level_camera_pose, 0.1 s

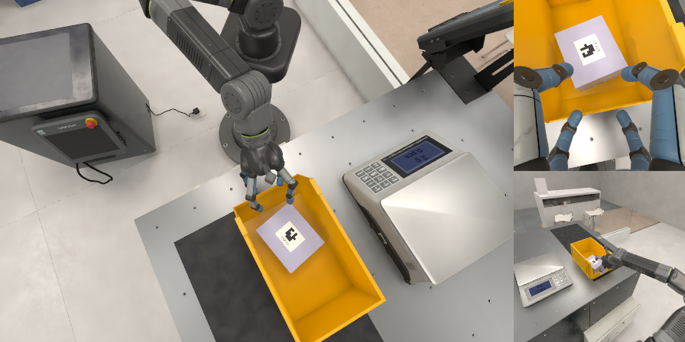R 34 606 104, 21 76 -62, -81 49 32, 87, tips 0 -54 147, 48 0 146, 0 49 147, -48 0 147. Camera 732, 0 97 26, 100 0 0
R508651276521576438419549532087t500500500i500500500m500500500r500500500

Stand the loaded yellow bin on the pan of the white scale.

R507657280532565432418555514081t500501500i497500500m500497500r504500500
